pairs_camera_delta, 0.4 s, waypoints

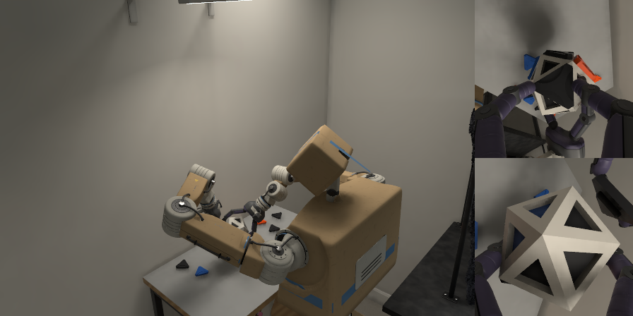R -13 291 1554, -71 68 17, -70 -71 -7, 87, tips 0 -52 145, 0 52 146. L -63 260 1489, 26 66 70, -36 -61 71, 43, tips 0 29 146, 0 -30 146. Base. Camera 1020, -5 -92 -38

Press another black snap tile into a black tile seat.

R: position x=+0 y=+0 z=+0 grip=-15 thumb thumb_x=+0 thumb_y=+28 thumb_z=-2 index index_x=+0 index_y=-50 index_z=-11 | L: position x=-1 y=+0 z=+1 grip=-15 thumb thumb_x=+0 thumb_y=-8 thumb_z=-2 index index_x=+0 index_y=+13 index_z=-3 | base forward=+0 left=+0 turn_left=+0.0
